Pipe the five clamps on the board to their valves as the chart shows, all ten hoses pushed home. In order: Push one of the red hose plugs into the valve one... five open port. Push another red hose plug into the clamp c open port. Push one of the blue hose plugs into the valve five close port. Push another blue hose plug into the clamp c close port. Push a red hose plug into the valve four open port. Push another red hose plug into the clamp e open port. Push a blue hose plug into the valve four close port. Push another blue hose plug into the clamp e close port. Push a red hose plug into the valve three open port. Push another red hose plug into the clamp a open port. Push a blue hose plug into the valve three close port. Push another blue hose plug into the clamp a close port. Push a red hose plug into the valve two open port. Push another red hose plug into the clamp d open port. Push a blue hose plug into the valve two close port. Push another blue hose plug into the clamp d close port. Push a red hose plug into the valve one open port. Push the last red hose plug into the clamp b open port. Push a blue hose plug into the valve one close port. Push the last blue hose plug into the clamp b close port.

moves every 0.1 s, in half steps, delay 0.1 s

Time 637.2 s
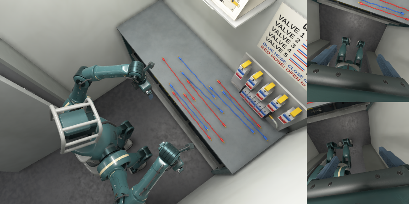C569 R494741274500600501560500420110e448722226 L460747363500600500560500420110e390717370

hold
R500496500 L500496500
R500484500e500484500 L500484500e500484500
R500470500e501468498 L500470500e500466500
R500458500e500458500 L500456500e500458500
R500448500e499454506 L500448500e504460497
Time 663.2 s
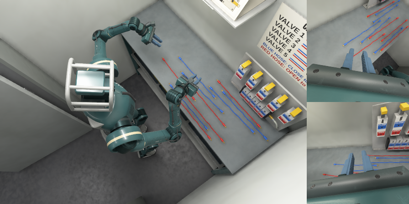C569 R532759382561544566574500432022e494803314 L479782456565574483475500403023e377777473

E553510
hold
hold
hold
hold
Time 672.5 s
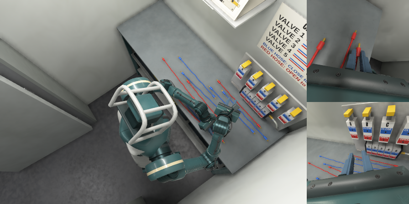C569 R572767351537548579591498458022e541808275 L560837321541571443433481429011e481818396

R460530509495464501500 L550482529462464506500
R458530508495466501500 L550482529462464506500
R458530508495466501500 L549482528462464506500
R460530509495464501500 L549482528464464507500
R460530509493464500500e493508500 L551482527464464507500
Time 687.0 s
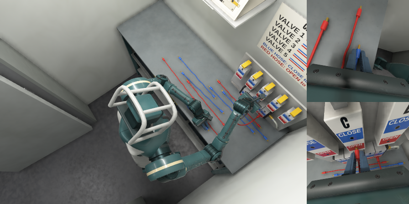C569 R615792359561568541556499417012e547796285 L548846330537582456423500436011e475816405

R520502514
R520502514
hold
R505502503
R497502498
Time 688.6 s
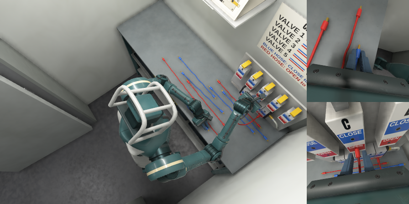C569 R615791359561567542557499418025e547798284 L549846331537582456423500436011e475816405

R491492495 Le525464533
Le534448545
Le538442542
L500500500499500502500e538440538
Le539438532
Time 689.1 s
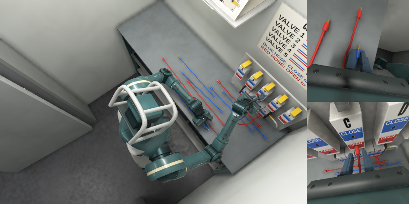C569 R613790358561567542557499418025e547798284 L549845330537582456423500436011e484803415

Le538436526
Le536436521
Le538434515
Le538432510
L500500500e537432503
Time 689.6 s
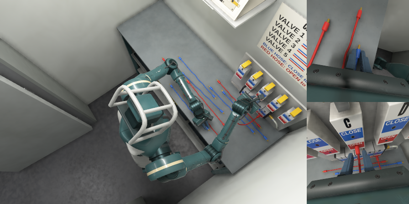C569 R613790358561567542557499418025e547798284 L549845331537582456423500436011e495785420

Le536434498
Le536432493
L498502499e535432488
Le533432482
R490488494501498498497 L503492502497498501500e524442486
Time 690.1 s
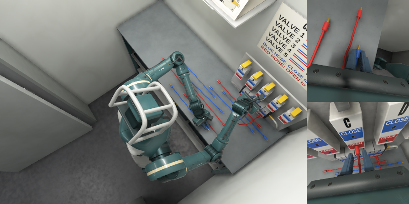C569 R613790358561567542557499418025e547797284 L549845331537582456423500436011e504767418

R463464484506494494500 L511478504490494501500e503468502
R440442475510490490500 L520468505479488504500e485492519
R429432475512486486500 L533468507468482504500e477508524
R426428476514482483500 L539476508460478505500
R426426476514482483500 L545478510458476506500
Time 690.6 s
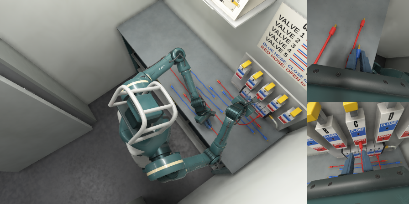C569 R599776353563558553564500423022e546802278 L554839332540573445431485429011e501765422

R431430476513484485500 L549480512455474506500
R442444481511486488500 L549480512453474505500
R461464487508490491500 L546482512455474506500
R484484496 L546482512455474506500
L547480511453474505500
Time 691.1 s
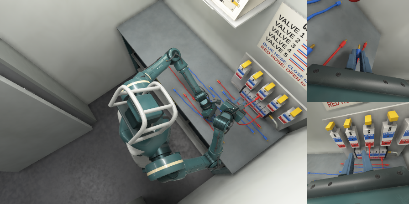C569 R585762347561544566573500432022e546803275 L567833335552549430451450429011e495773425

L549482512455474506500
L548482513455472506500e477564492
R498500499 L546482512455472506500e473570487
L545484514456474505500
R500500500 L546482512456474505500
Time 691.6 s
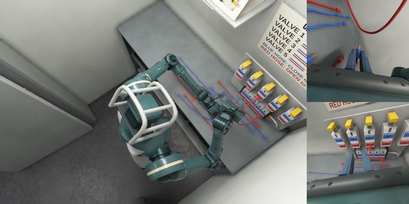C569 R585761348561544566573500432022e545803275 L580828339569521430471420447011e491788422

L547482511455472506500
L546484512455472506500
L548484513455474506500
L550484510455474506500
L556484507458476506500
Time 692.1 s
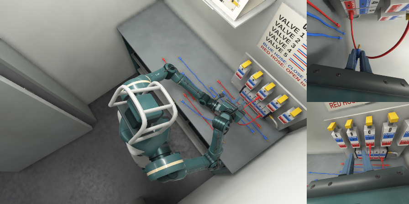C569 R585761348561544566573500432022e545803275 L593824342584497446485403481011e489802411

L565486503460476505500e529522441
L575486497465480505500
L581488491472484505500
L578490489479488504500
L563494490486490504500
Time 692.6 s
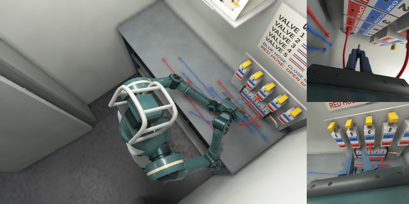C569 R585761348561544566573500432022e546803276 L613820342593486465489401512011e501803393

L545494494493494500500
L528496495
L514496499
hold
hold
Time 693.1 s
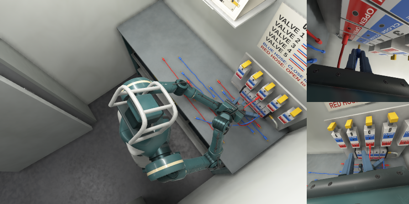C569 R585761348561544566573500432022e546803276 L622819341594485469489402516011e506800386

hold
hold
hold
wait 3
L506498501
L513498505
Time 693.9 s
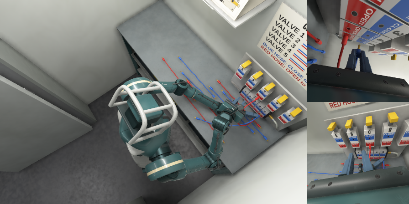C569 R585761348561544566573500432022e546803275 L622819341594485469489402516011e507800386

L512498507
L510500506
L510500506
L512500507
R495504501500496500500 L513502510
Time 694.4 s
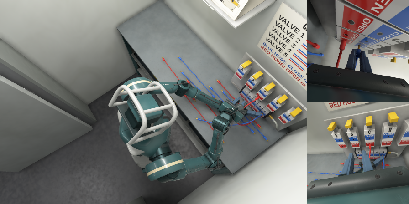C569 R584761348561544566573500432022e546803275 L625819343594485469489402516011e509797384

R489510503500490500500 L517500514
R481516505497482501500 L521502516
R473520507496474502500 L520500518
R467526509496470502500 L520500518
R465530510495468501500
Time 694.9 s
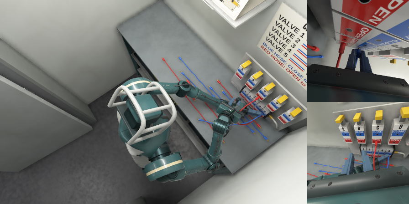C569 R577766349548546575585499447022e544806272 L627819345593484468489402516012e511795381

R459530511493466500500 L506500506
R461528512495464501500 L499500497
R462528510494464503500 L498500496
R458528508494466503500
R457528507495466501500
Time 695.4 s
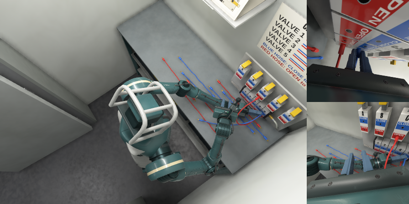C569 R566773352520551584597498478022e542809268 L627819344594485469489402516011e510796382

R456528509495466501500e489510499
R457528510495464501500e492508502
R457528510495464501500e495506501
R457528507495466501500
R458526508495466501500
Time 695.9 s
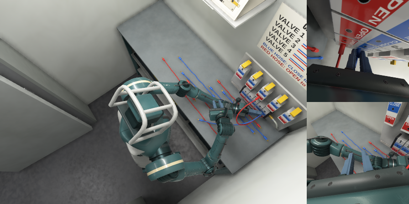C569 R554781354492555583599499511022e540811268 L627819344594485470489402516011e510796382

R461524508495468501500
R467522506495472501500
R475516504496480500500
R483508502498488499500
R492504502
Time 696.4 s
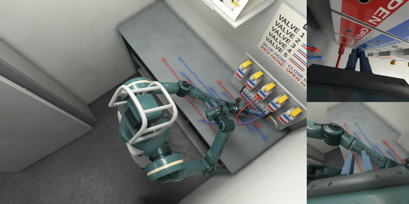C569 R546786355473558577594500533022e540811269 L627819344594485470489402516011e510796382

R497502501499498502500
hold
hold
R497526494495492497511
R494556487491484492500
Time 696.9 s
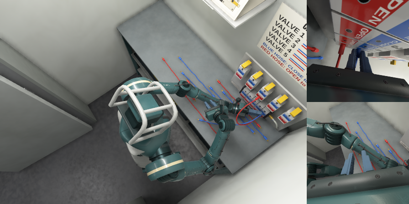C569 R546789355471560575593500536022e539811268 L627819344594485470489402516011e510796382

R492584482487478490500
R491602476485472489500e483518474
R490610473484468488500e482516476
R489610475482468487500
R490610473480468486500
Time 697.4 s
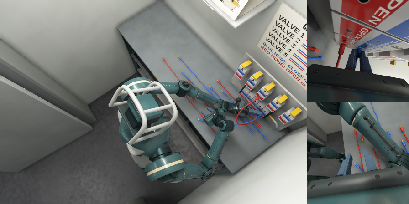C569 R543816349460573556580498560033e535815261 L627819344594485470489402516011e510796382

R490608473482470487500
R491590479485476489500
R493566484489482491500
R496534491493490496500
R499510497498496499500
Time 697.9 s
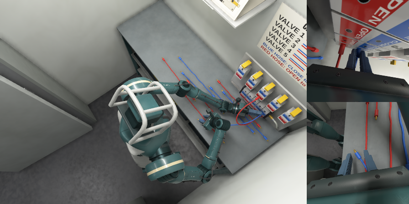C569 R541837344457582538566500575033e534816258 L627819344594485470489402516011e510796382

hold
hold
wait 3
R499498502
hold
hold
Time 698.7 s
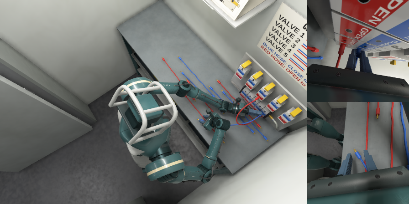C569 R541837344457582538566500575033e535816259 L627819344594485470489402516011e510796382

hold
L498500496500500500513
hold
hold
L499502502
R498508499500504500497 L495502504
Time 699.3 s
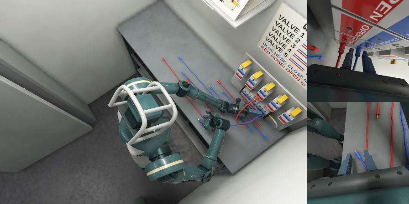C569 R541837344457582538566500575033e535816259 L627819344594485470489402516024e510796382

R498522499500512500500 L487502506
R497530501500514500500 L474496513501500503500
R500528500 L460484521502498504500e459526568
R500522500 L455470530505494503500e447532569
R500516500 L457462531507494504500
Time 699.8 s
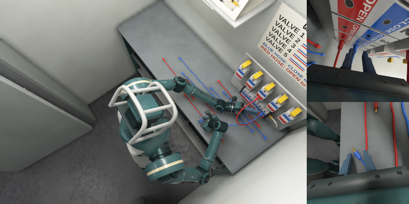C569 R541844344460582541571500570030e531818256 L619816349595488472492401514024e501802395

R500512500 L462456531507494504500
R498512499 L462450531508496502500e462506550
R498512499 L456450537511498504500e478462582
R498512499497500501471 L449452545514498508497e484426601
L438466552517502510500e471420603
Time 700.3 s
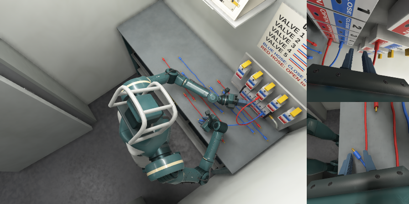C569 R541844344460582542571499570029e531818256 L606802358597495475496400505024e491798414

L425486559525512509500e448424599
L416506562530522508500
L410518564532528509500
L408530565533532510500
L407532566536532509500
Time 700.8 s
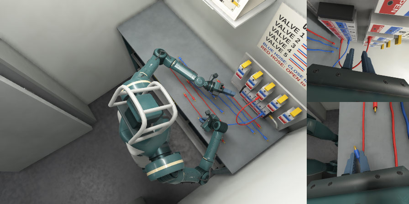C569 R541844345461582542571498570012e531818256 L582803375589513457504403478021e471781437

L406534568536532509500
L407534566535532511500
L411532562533532510500
L421530558530528508500
L436526547524522507500
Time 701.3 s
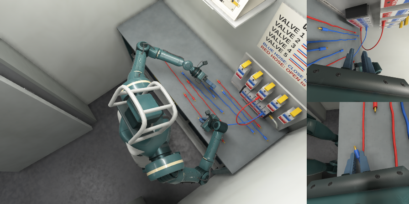C569 R541844345461582542571498570012e531818256 L557811391572537441501415448021e447774443

L458518533518516505500
L477512519510508503500
L492506509
hold
hold
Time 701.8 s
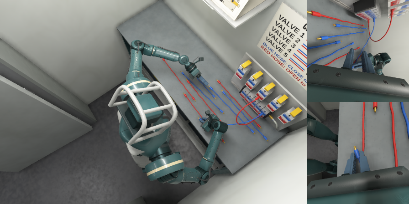C569 R541844345461582542571498570012e531818256 L550814396567543439499419441021e443771444

hold
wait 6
R496504495 L505502491505506499500
R498492496496502502500 L509506480511512497500e522498501
R508472498501506503500 L515512465517518494500
R521450500503514502500 L522518450527524490500
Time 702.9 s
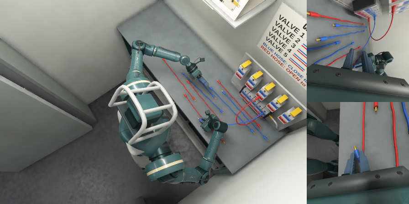C569 R541843344460582542572500569012e532818256 L552815393564546438494423437021e448772444

R536440502506526501500 L525522440532530488500
R549436503510536503500e503498495 L526522434535532488500
R561436502512542502500e500500496 L527524433535534488500
R566438501514546503500 L527526433536534486500
R569438500514546503500 L526526434537534487500
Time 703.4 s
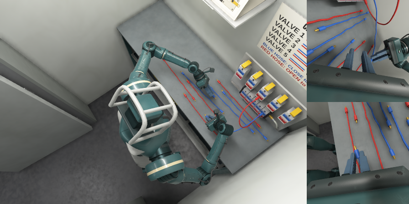C569 R554826345474577558590497544012e533817255 L559821376550559437464447423021e467775440

R568438502512546502500 L528524435536534489500e579496471
R568436502512548502500 L527524433535534488500e583492464
R566436501512548502500 L528526431536532486500e581492459
R565436503511548501500 L531530426533530487500e582494450
R563436506508548502500 L532536419529528489500
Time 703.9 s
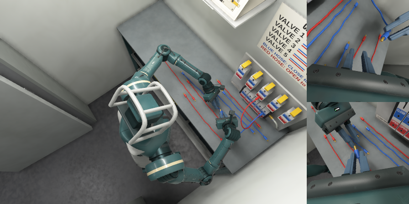C569 R573808345502569573600497499012e536815257 L568828357539574445435480427021e490773429

R560438511502548504500 L533540418527526490500
R557438514498548503500 L534538420521520491500
R551436515495548504500 L526528439515514495500
R550436517493550505500 L516518461509508496500
R552438518493550505500 L507510483
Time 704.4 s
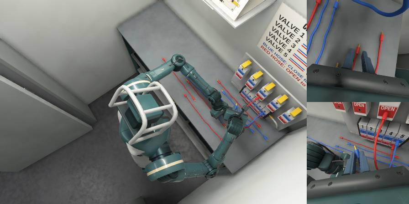C569 R588790349532570564589501455012e545805270 L576837337534582454421499439021e506776413

R552440518493548505500 L501504494
R554448515493544505500 L500500500500500500500
R557462514493540505500
R553480512493532505500
R544494511495522504500
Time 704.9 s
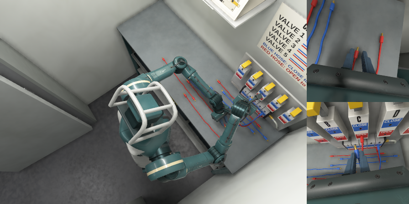C569 R603777353551576541563500422011e553788285 L577838336534582455420500440021e506776412

R532502509499512502500
R517504507500504500500
R508502502
R502500501500500500500
hold
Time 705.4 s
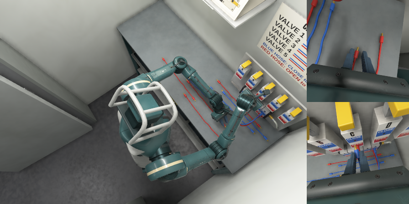C569 R609777355552577535556500417011e553785287 L577838336534582454420500440021e506776412

hold
hold
hold
R501502498
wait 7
R506500506 L499516502500504500500
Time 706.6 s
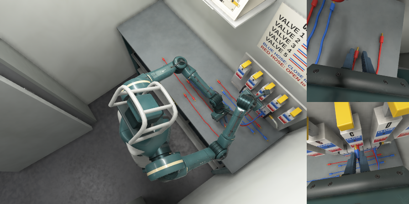C569 R609777355552577535556500417011e553785287 L577838336534582454420500440021e506776412

R513500510 L498530503500508500500
R513500510 L498530503500508500500
R509500508 L499526502
R509498508 L500522500
R509500508 L500518500
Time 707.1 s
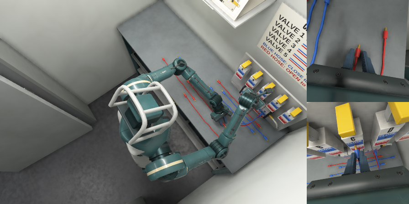C569 R613777357552578535556500417011e553783289 L576846337532582453417500444021e505780411

R509500508 L500510500
R512498507
hold
L500506500499500502479
hold
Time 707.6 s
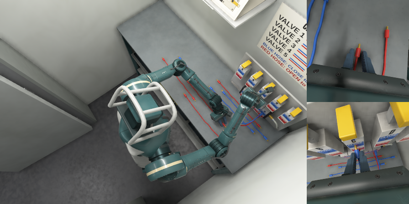C569 R613778358551579535556500417011e553781290 L576846337533582453417500444019e505781411

hold
hold
hold
hold
hold
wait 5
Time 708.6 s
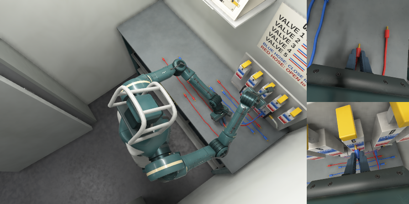C569 R613778358551579535556500417011e553781290 L576846337533582453417500443012e505781411

R501498498503502495500
R492500493504502493500
R492504493
hold
R503500502
